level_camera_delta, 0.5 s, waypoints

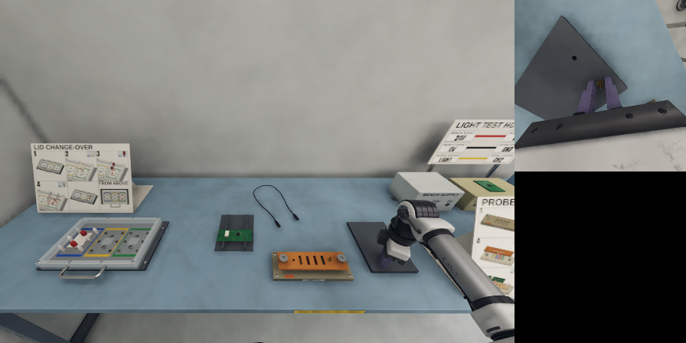R 416 580 328, 0 100 0, -50 0 -87, 18. Base. Camera 609, 0 57 82, 100 0 0

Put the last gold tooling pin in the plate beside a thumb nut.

R500490500500500500482
